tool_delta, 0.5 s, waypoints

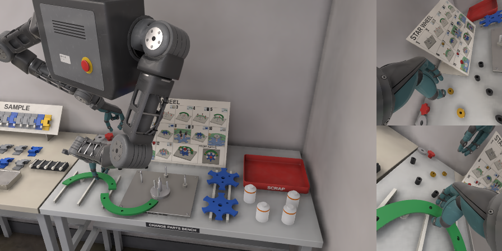R -379 843 1126, 1 100 0, 36 0 93, 37, tips 15 21 124, 24 73 125, 6 73 125, -10 40 66. L -340 719 1313, 1 100 0, -84 1 -54, 25, tips 15 -27 124, 23 -67 125, 6 -67 125, -10 -40 66. Base. Camera 860, 0 48 88, 100 0 0

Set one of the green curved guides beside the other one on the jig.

R500500505500500500487t499506500i500492500m500491500r500500500 L500500500t500500500m500499499r500500499 B500500500
